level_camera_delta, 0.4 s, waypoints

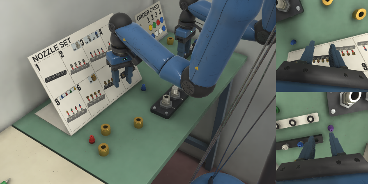R 203 731 1213, 0 100 -2, -57 -1 -82, 40. L -52 690 942, 0 100 0, -89 0 -46, 40. Base. Camera 812, 0 62 79, 100 -1 0

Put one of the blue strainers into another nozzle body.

R522515591501500500500 L500500500 B500500500
